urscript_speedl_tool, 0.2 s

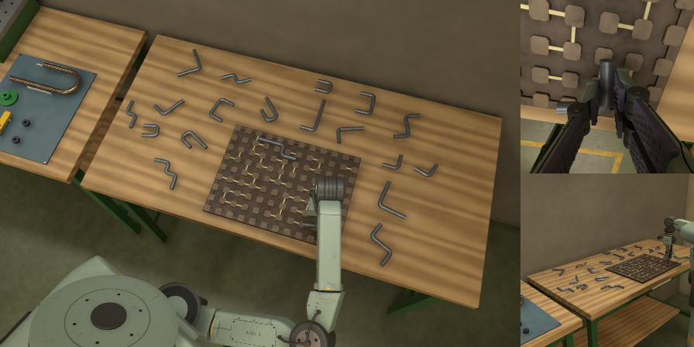R 139 1263 390, 0 100 0, 99 0 -14, 13. Base. Camera 1332, -3 92 39, 100 3 0

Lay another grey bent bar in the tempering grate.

speedl(in_tool([-0.049, 0.130, 0.021, 0.01, 0.00, 0.49]), a=5)
rq_move(254)
set_base([0.000, 0.000, 0.00])
